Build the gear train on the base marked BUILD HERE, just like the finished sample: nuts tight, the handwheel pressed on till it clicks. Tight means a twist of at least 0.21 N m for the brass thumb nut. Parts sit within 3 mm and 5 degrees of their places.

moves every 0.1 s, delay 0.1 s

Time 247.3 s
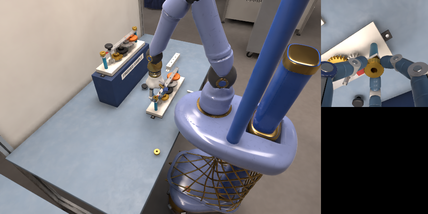C546 R490675439499600499400499502024t500480646i517509646m483512646e523541418

R501500501500558500500e493502485
R501500501500558500500
R501499501500557500500
R502500501500557500500
R502500501500557499500
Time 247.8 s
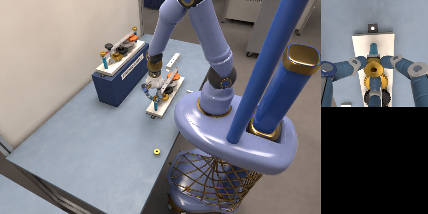C546 R489675438499600500455499589024t500479646i517509646m483511646e520542411

R502499501500557499500
R502500500500557500500
R502500500500557500500
R502500500500557500500e491507479
R501500499500557500500i483495491m513488492
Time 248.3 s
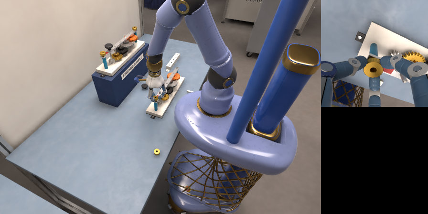C546 R489675439499600500557500582024t500479646i516508646m482511646e516545403

R501500499500557500500
R501500499500557499500
R501500499500557499500
R500500499500553500500
R500499499500533500500i485493492m515489492
